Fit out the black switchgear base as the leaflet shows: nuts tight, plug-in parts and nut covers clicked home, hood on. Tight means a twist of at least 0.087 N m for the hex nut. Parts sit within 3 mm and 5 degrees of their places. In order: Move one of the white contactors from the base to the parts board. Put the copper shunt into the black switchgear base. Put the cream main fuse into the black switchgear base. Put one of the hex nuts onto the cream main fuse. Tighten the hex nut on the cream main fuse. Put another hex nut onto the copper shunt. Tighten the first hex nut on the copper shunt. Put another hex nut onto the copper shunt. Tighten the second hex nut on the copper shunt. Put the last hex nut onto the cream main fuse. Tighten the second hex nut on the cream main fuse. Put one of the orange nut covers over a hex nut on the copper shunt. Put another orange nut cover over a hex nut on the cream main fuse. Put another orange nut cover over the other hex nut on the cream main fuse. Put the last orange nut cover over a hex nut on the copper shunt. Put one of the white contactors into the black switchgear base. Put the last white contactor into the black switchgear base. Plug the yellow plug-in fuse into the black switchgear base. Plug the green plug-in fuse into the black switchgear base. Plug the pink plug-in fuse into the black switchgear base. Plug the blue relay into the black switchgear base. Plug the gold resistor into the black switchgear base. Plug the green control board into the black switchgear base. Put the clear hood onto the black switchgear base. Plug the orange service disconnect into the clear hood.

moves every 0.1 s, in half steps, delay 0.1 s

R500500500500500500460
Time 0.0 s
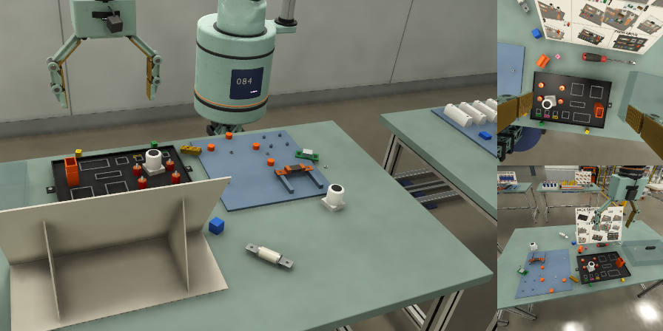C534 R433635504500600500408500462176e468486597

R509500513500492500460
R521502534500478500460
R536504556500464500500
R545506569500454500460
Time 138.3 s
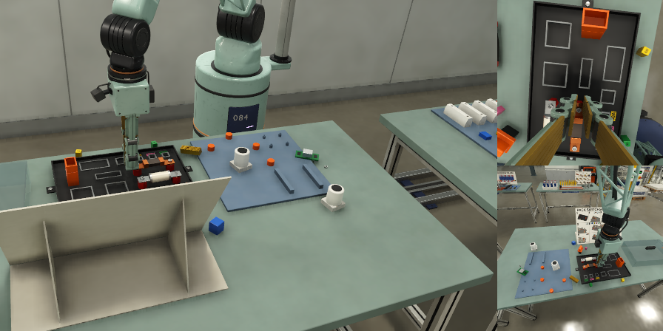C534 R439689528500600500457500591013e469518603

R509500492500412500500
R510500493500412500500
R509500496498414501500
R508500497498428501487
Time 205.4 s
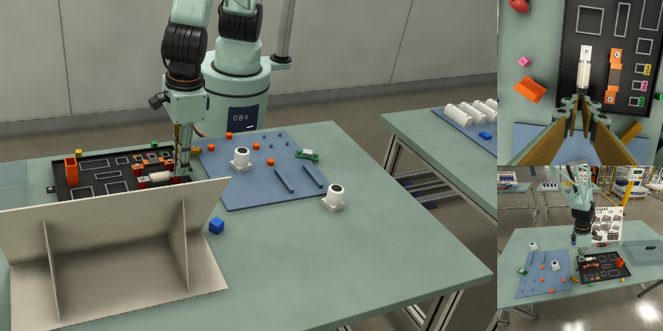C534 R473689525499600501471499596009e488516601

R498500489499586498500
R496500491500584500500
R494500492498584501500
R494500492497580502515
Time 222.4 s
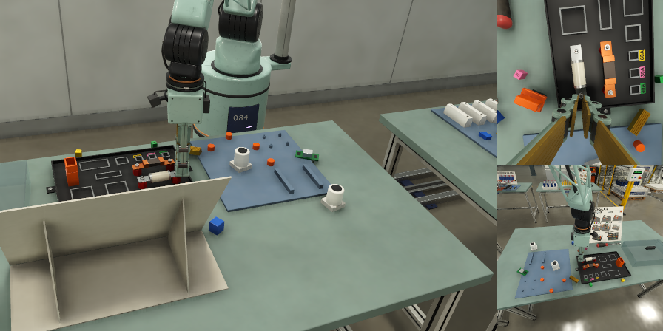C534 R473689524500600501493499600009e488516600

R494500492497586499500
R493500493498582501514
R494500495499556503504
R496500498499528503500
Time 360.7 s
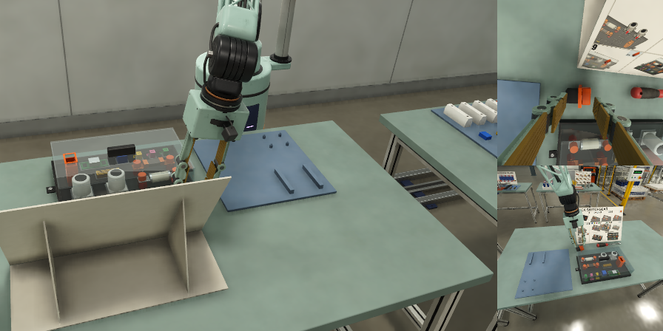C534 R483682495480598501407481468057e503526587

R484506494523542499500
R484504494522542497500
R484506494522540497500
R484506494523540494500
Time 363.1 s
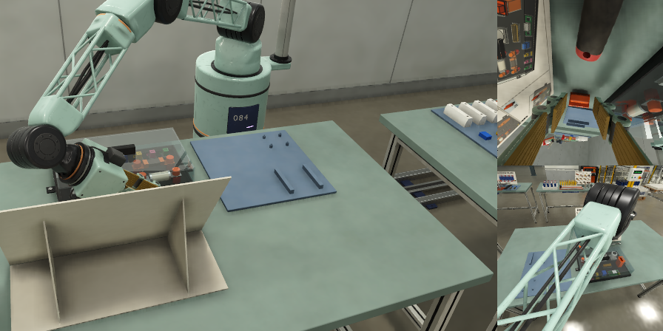C534 R467690487569562536454500589057e450589556

hold
R500502500
hold
hold
R502502499
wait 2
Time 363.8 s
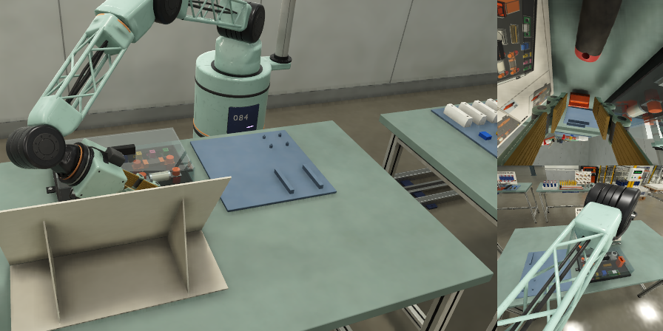C534 R467690487569562536454500589057e449589556

hold
R508506504
R516512509
R520518511
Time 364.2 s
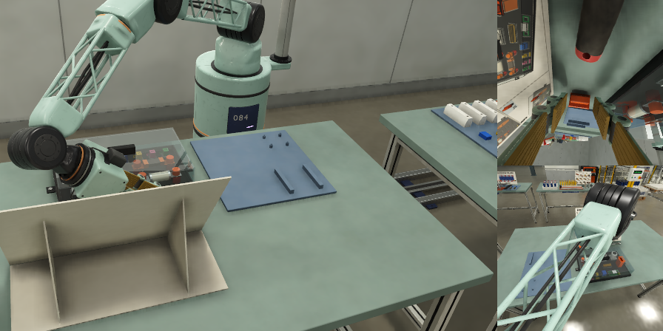C534 R468691488569562536454500589057e449589556

R518516509
R517516510
R515512507
R508508504
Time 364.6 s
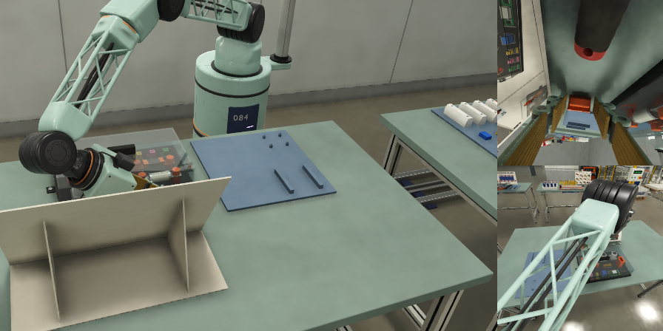C534 R472695490570562536454500589057e451587556

hold
R500498500
R500498500500500500460
R500500500500500500460
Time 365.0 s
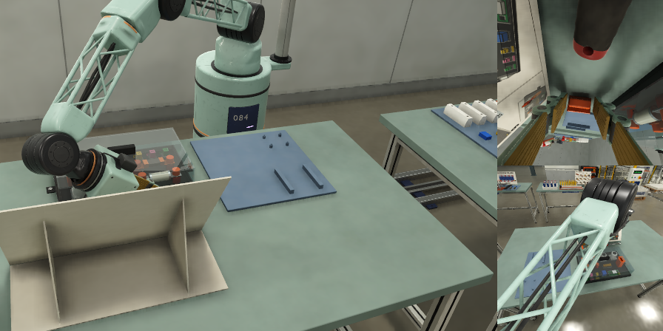C534 R473695490569562536454500589057e452586556

R500502500500500500460
R500500500500500500460
R500500500500500500490
R500500500500500500490
R500500500500500500490
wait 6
R500498500
hold
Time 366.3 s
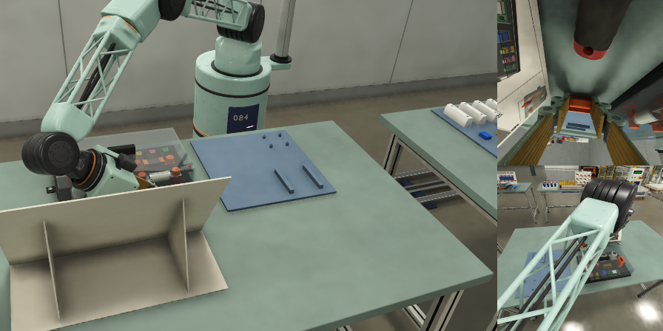C534 R473695490569562536454500589043e452586556

hold
hold
R500470500496500505500
R500438500493500512500
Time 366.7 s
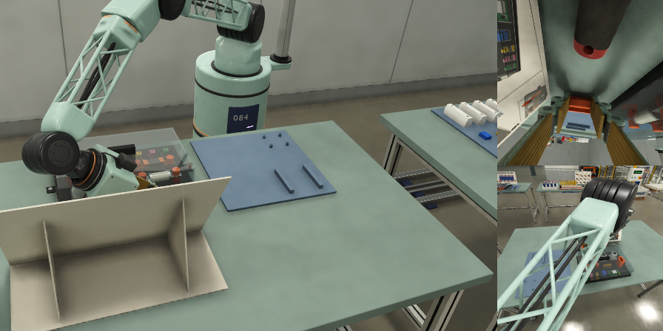C534 R473695490569562536454500589043e452586556

R495410503491500518500
R489408502490500521500
R485418506490498524500
R480434506486500526500
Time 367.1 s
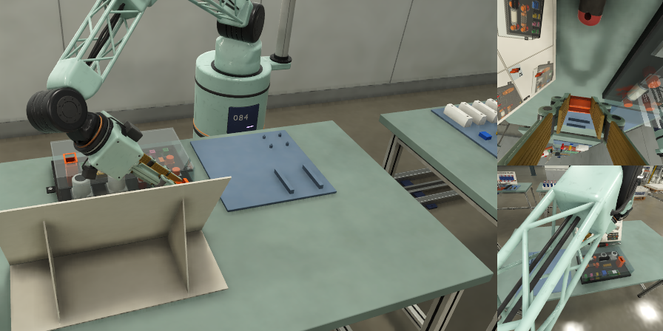C534 R471678491562572531455501589043e456569563

R477446509486502529500
R471446510486502529500
R468450510487502531500
R464454510487502531500
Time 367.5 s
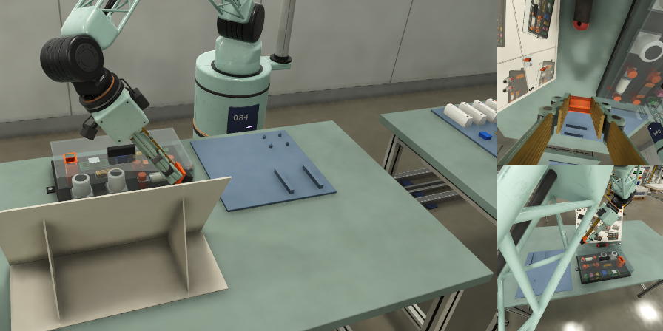C534 R467667493548585522456501590043e462549574

R457462512487502531500
R451468514485502532500
R445476518485502532500
R437482521488502532500
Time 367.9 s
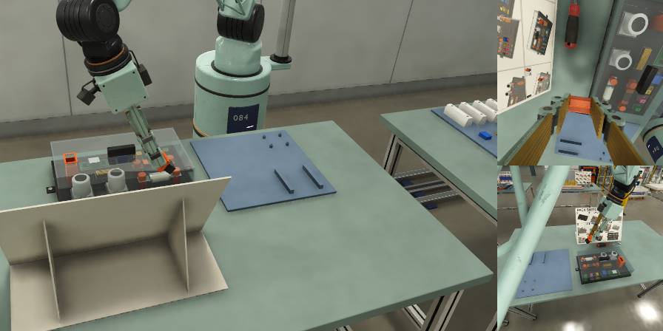C534 R457659495530595512458501591043e467534585

R430490521488502532500
R427496521488502532500
R425496522488500532500
R425496522487502533500
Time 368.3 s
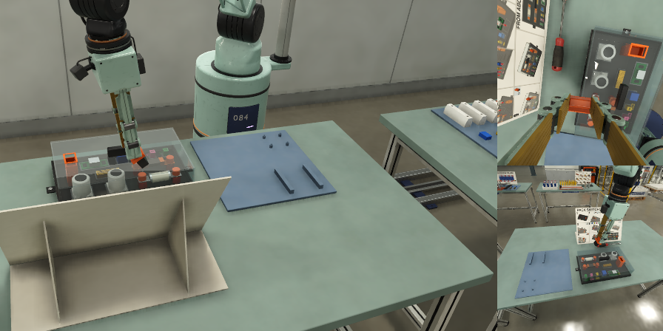C534 R443658500510599503459501591043e470524596

R424496523487502533500
R426496524487502533500
R425498525488502532500
R425498525488504532500
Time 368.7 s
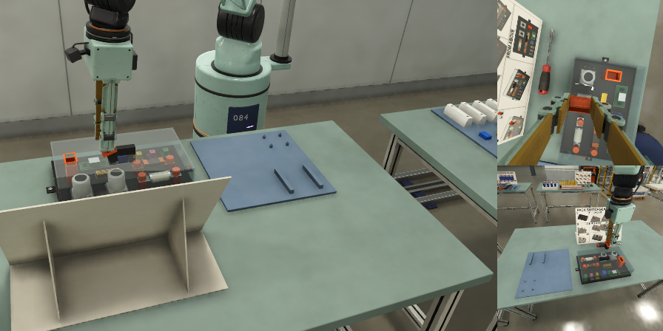C534 R428657504489599494460502592043e472516605

R424498523488504532500
R426498524488502532500
R434510531491502530500
R443522537493502524500
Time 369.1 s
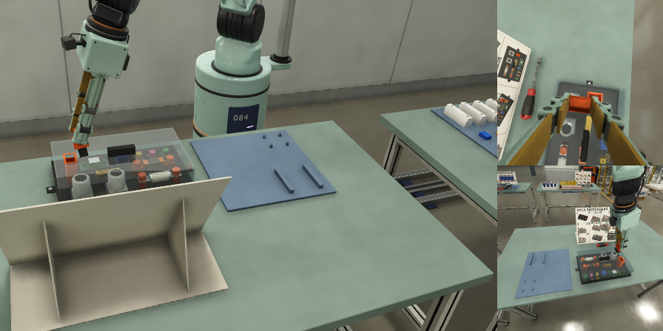C534 R412657509470594485461502592043e473511612

R463530538496502515500
R481530532
R492522520
hold
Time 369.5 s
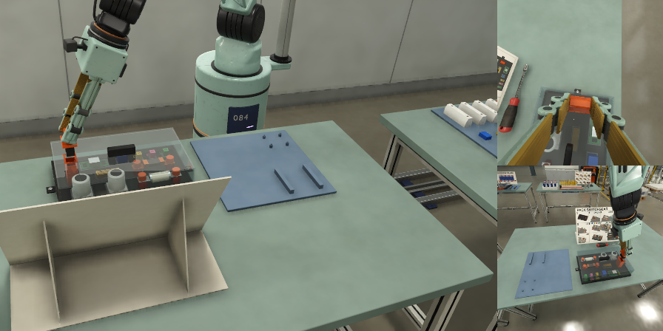C534 R406662516461591482461501592043e473509615

hold
hold
R500510500
R500520500
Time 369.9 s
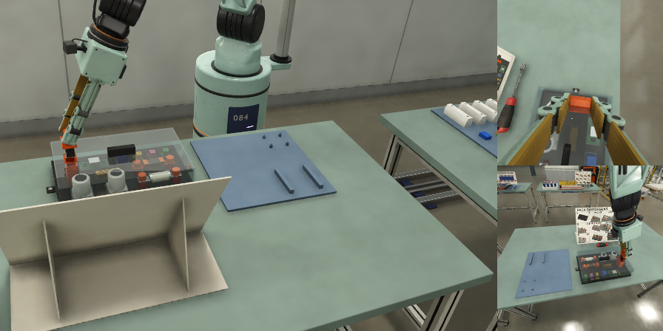C534 R405663517461591484462501592043e472510614

R499524498
R500522500
R501520502
R500524500
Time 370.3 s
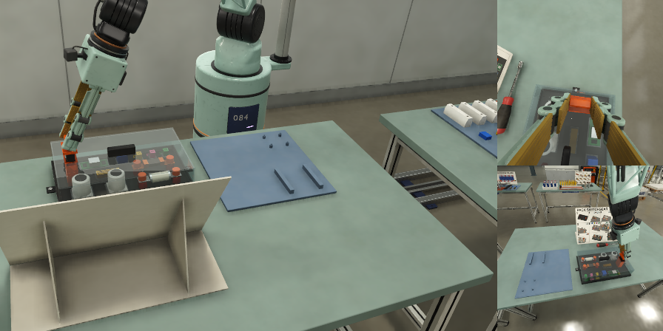C534 R405668516461591484462500592043e471512612

R500524500
R501526502502500499500
R500524500
R500522500
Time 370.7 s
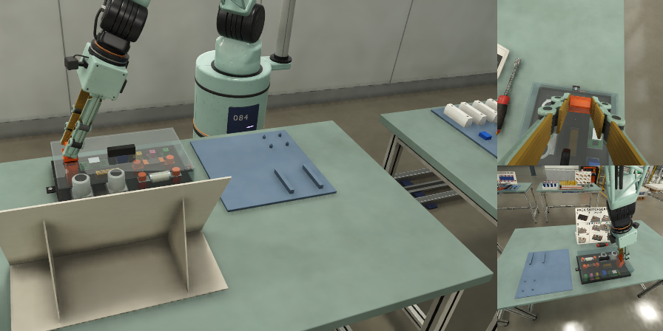C534 R405673516461591484462500592043e470514609

R500514500
hold
hold
R501504502
R501498502
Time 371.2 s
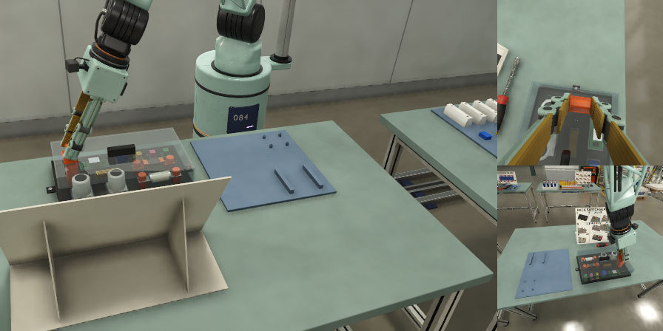C534 R405674516461591484462500592043e470514608

R501496502
hold
hold
R501498502500500500514
R501500502500500500510
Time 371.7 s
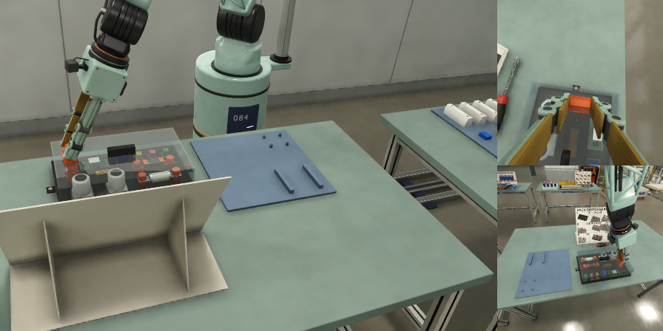C534 R405674516461591484462500592043e470514608

hold
R500500500
hold
hold
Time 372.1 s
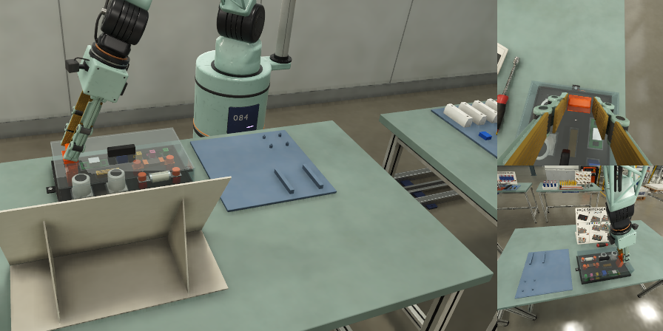C534 R405674517461591484462500592053e470514608

hold
hold
R500468500502500499517
R503434501502500496500
R508412504504500488500
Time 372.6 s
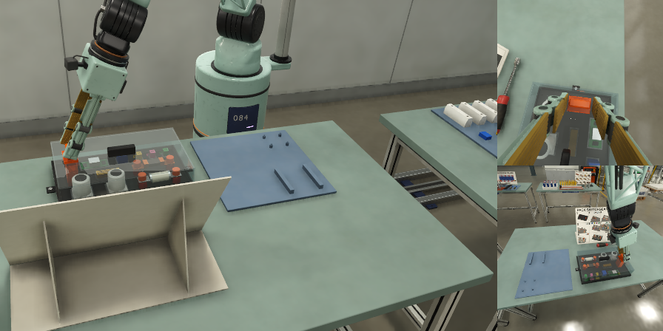C534 R405670516462591484462500592053e470514609

R513418508508500480500
R516418506512500475500
R519418506512500472500
R515434504510500476500
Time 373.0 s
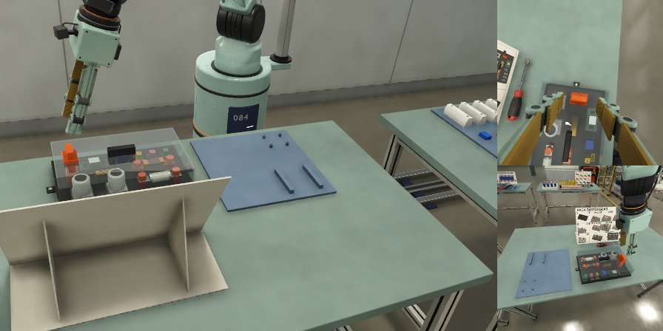C534 R408652518474596489462500592070e471508618

R511454505508500483500
R508478502505500489500
hold
hold
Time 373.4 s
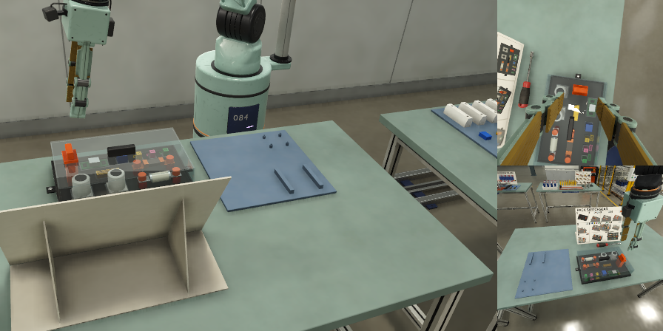C534 R410643519484598493462500592070e470507620

hold
hold
hold
hold
